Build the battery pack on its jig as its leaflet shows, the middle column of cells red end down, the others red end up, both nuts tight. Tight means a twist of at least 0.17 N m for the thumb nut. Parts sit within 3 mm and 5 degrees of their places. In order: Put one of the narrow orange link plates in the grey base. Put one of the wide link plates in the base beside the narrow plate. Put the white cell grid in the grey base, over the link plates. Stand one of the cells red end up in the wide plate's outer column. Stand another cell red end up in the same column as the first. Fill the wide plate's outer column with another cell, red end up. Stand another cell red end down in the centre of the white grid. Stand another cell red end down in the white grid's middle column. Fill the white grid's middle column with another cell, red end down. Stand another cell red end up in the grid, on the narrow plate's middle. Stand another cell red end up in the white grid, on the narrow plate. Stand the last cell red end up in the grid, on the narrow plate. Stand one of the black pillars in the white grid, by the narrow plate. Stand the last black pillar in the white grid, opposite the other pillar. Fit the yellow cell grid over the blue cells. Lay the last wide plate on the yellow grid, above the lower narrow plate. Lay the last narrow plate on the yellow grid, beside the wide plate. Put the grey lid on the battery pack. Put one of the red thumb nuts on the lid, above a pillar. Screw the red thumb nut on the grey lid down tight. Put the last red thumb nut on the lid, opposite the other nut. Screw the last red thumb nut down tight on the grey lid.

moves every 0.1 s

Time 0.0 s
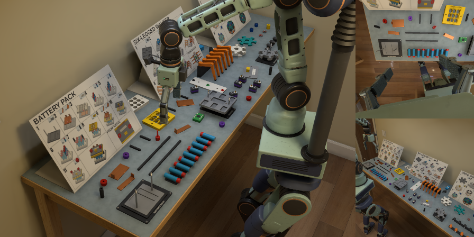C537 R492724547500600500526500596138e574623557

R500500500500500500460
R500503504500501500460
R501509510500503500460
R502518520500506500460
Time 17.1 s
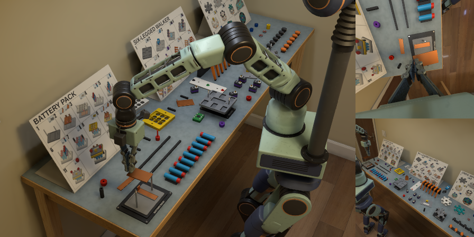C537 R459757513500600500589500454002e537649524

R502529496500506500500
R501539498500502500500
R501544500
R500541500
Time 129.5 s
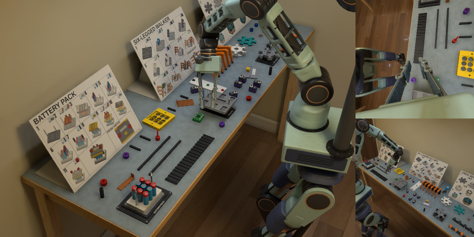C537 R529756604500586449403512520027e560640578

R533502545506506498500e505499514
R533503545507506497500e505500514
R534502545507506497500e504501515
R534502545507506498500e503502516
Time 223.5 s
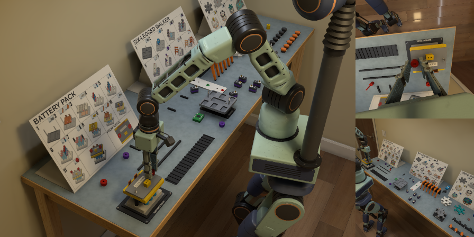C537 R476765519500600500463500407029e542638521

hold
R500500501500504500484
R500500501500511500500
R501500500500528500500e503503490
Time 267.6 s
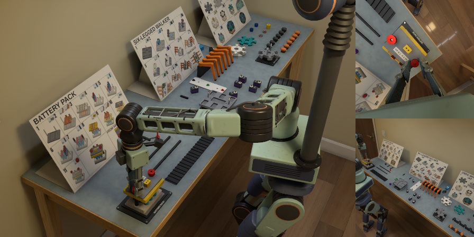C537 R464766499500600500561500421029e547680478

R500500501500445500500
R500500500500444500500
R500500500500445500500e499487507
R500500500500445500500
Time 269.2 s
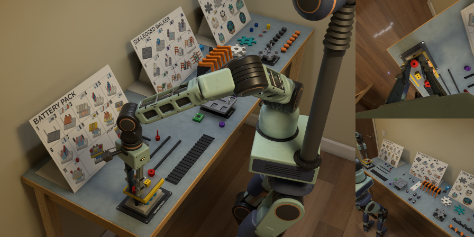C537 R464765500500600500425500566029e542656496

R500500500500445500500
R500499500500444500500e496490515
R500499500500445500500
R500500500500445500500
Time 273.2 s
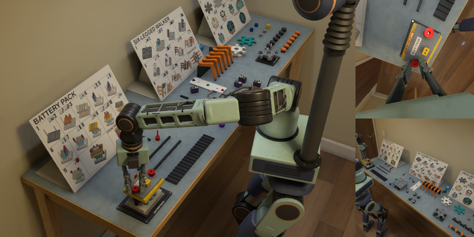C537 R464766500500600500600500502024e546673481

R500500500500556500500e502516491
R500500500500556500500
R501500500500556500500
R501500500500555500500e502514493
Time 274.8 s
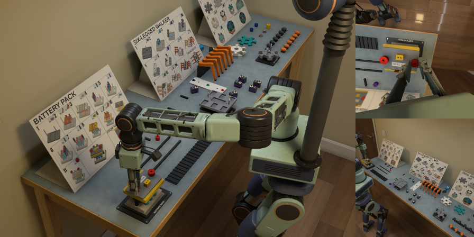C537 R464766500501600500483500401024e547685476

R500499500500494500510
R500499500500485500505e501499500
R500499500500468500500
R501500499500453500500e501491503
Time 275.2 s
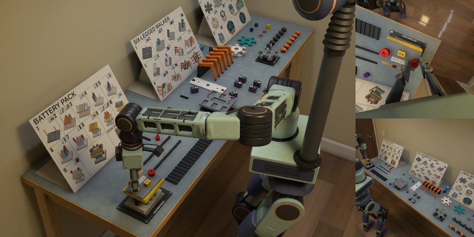C537 R464765499501600500519500402029e547683476

R500500500500446500500
R500500500500445500500e500490504
R500499501500444500500
R500500500500445500500
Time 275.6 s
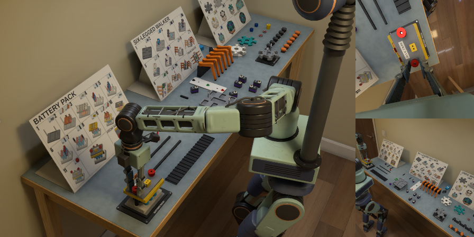C537 R464765500501600500585500447029e547678479

R500500500500445500500e500487506
R500500500500445500500
R500500500500444500500e499486508
R500499501500445500500
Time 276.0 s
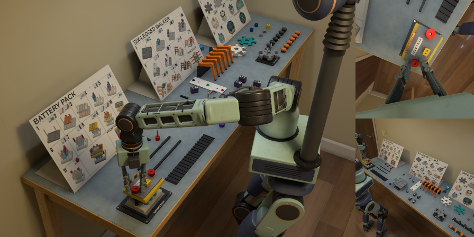C537 R464765500500600500596500527029e546672482

R500500500500445500500e498486509
R500500500500445500500
R500500500500445500500e498487510
R500499500500445500500
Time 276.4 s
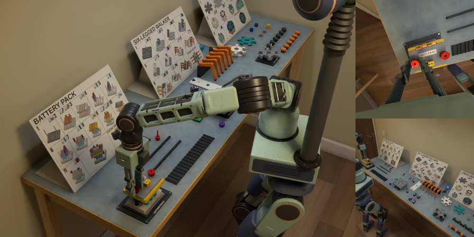C537 R464766500500600500544500590029e545666486

R500500500500445500500e497486512
R500500500500444500500
R500500501500445500500e495487513
R500500500500445500500
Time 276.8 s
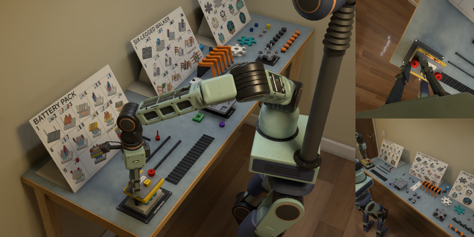C537 R464766500500600500464500593029e544660492

R500500500500444500500
R500500500500444500500e495489515
R500499500500446500500
R500500500500445500500
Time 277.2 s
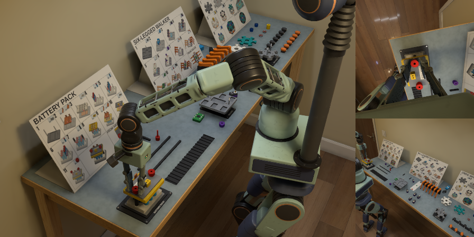C537 R464765499500600500407500536029e541654499

R500500501500445500500e495490514
R500500500500445500500
R500500499500445500500
R500499501500448500500e495493515
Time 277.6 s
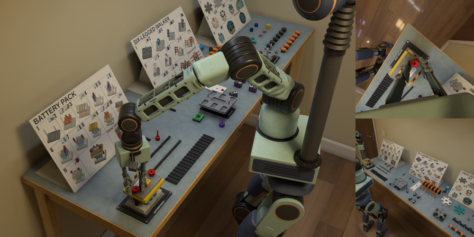C537 R464766500500600500411500455029e538650506

R500499501500468500500
R501500499500488500500
R500501499
hold
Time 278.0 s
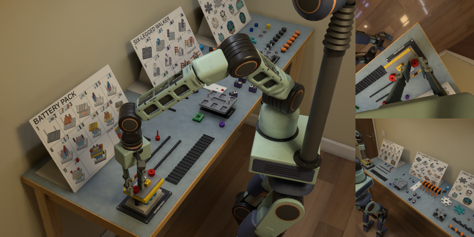C537 R464766500500600500421500439029e538649508

R500500500
hold
R500500500500503500484
R500500500500506500500
R500500500500518500500
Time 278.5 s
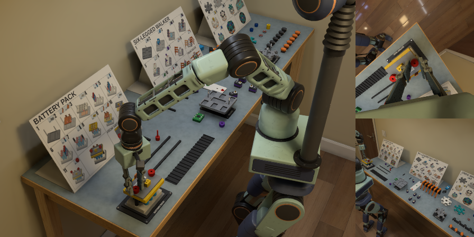C537 R464765500500600500418500442024e538649508

R500500500500536500500
R500500500500547500500e506507484
R500500500500551500500
R500500499501551500500
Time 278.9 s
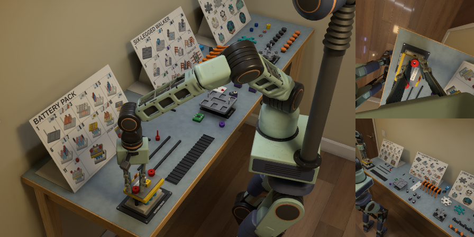C537 R464766500500600500400500502024e540652502

R500500499501551500500e506511484
R499500499500551500500
R499500500500552500500e505512484
R499500500500552500500
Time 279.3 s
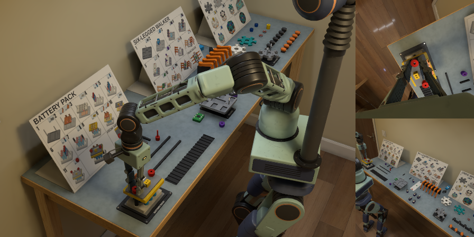C537 R464766500501600500431501572024e542656496

R499500500500551501500e505512485
R499500500500552501500
R500500501500551500500e505513487
R500500501500551500500
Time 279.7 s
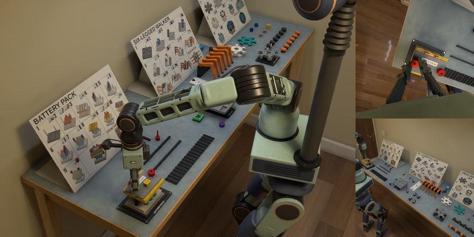C537 R464766499500600499501501600023e544662490

R500500500501552500500
R500500500500552500500e503515487
R501500500500551500500
R501500500500551500500
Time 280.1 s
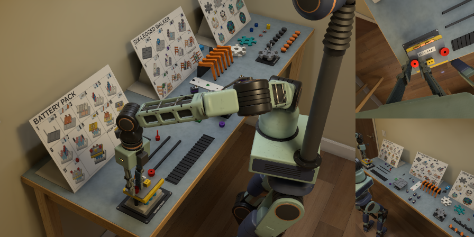C537 R464766500500600500571500571023e546667485

R501500500500551500500e503515490
R500500500500552500500
R501500500500552500500e502515491
R501500500500552500500
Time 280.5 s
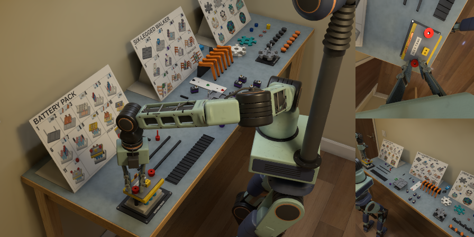C537 R464766500500600500600500501023e547674481

R501500500500552500500e501513493
R500500500500552500500
R500500500500553500500e501514493
R501500499500540500500
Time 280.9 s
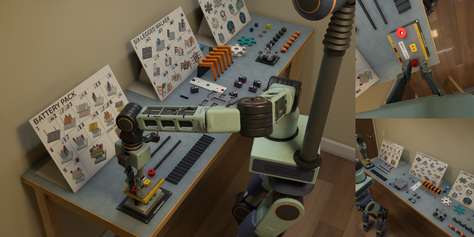C537 R464766500500600500572500431023e547679478

R501500499500520500500
hold
hold
R500500500500504500500
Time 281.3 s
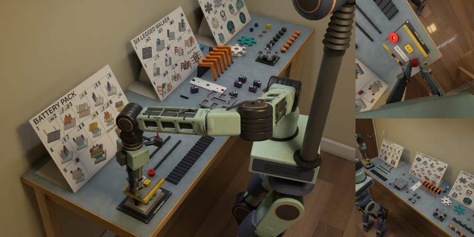C537 R464766500500600500559500419023e547680477

R500500500500511500500
R501500500500526500500e500508497
R501500500500540500500
R501500499500546499500
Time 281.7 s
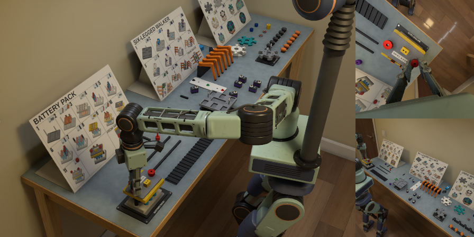C537 R464766500500600500527500404023e548683476

R501500499500544499500e499510497
R501500499500529500500
R500500499500511500500
hold
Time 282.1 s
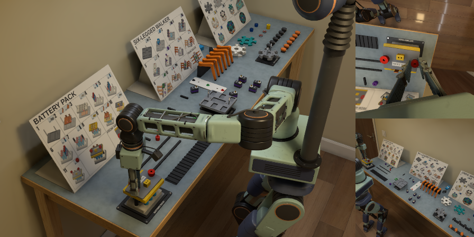C537 R464766500500600500485500401024e548685475

hold
R500500500500500500510
R500500500500500500508
hold
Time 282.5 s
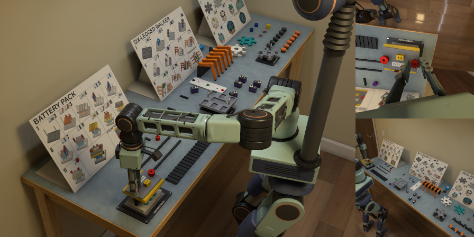C537 R464766500501600500485500401033e547685476

hold
R500499500
R500493500
R500485500
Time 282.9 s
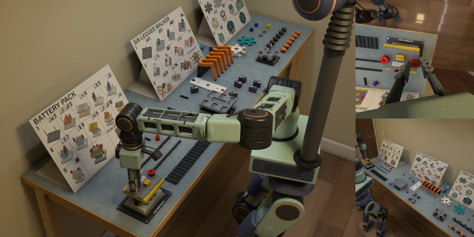C537 R464765500501600500485500401032e548685476

R500472500
R500461500500500500540e503484505
R500453500500500500540e503482506
R500451500500500500540e502480508
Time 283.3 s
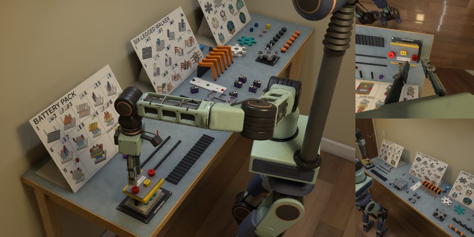C537 R464749500500600500485500401044e549678478

R500452500500500500540e501479509
R500457501500500500533e500482509
R500468501e499487508
R500481500
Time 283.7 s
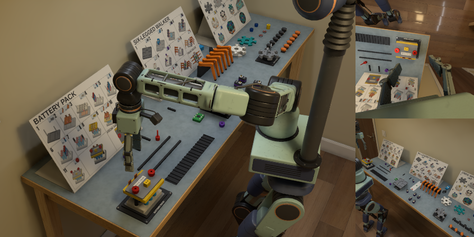C537 R464730500500600500485500401090e550670481

R500491500
hold
hold
hold
hold
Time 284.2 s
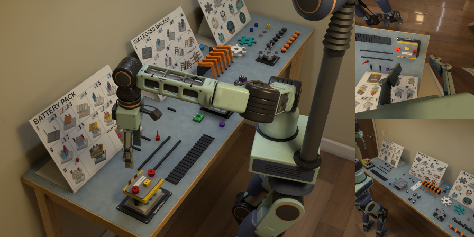C537 R464728500500600500485500401090e549669482

hold
R500502500
hold
hold
hold
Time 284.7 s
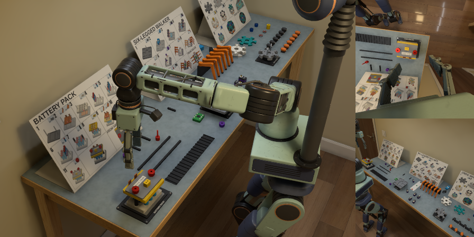C537 R464729500500600500485500401090e549669482

hold
hold
hold
hold
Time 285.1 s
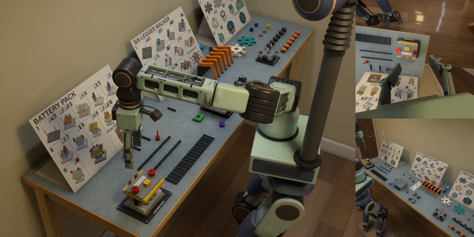C537 R464729500500600500485500401090e549669482

hold
hold
hold
hold
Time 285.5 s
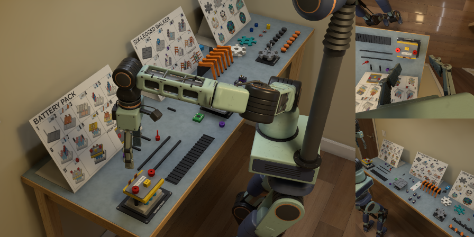C537 R464728500500600500485500401090e549669482

done
